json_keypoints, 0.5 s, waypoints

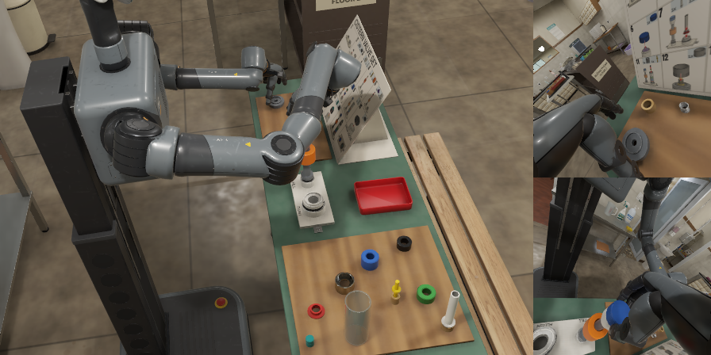R 484 95 242, 1 0 -100, -79 61 -1, 36, tips 17 21 124, 26 74 125, 6 73 125, -13 40 64. L 449 501 57, 0 0 -100, -52 -86 0, 96, tips 17 13 122, 29 -106 123, 6 -107 124, -13 -41 67. Base. Camera 282 -1166 1310, 4 71 -70, 99 -14 -8
{"right": {"points": [483.4, 95.5, 361.9, 506.3, 78.1, 242.0, 461.9, 112.3, 241.7], "thumb": [16.7, 20.6, 123.5], "index": [26.0, 73.6, 124.8], "middle": [5.6, 72.8, 124.6], "ring": [-13.2, 40.4, 64.0]}, "left": {"points": [448.7, 501.0, 177.3, 418.6, 451.4, 57.3, 478.6, 550.7, 57.3], "thumb": [16.6, 12.8, 121.9], "index": [29.1, -105.9, 123.4], "middle": [5.6, -107.3, 124.4], "ring": [-13.1, -40.5, 66.5]}, "base": [0.0, 0.0, 0.000]}

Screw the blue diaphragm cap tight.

{"right": {"points": [483.5, 95.8, 361.8, 488.4, 74.2, 242.1, 480.4, 114.5, 241.6], "thumb": [19.7, 46.4, 116.6], "index": [25.0, 57.6, 121.8], "middle": [5.6, 57.9, 120.1], "ring": [-13.2, 40.4, 59.4]}, "left": {"points": [448.6, 500.6, 177.6, 418.5, 451.1, 57.6, 478.4, 550.4, 57.7], "thumb": [16.6, 13.1, 122.1], "index": [28.9, -106.1, 123.3], "middle": [5.6, -107.5, 124.4], "ring": [-13.2, -40.5, 66.6]}, "base": [0.0, 0.0, -0.001]}
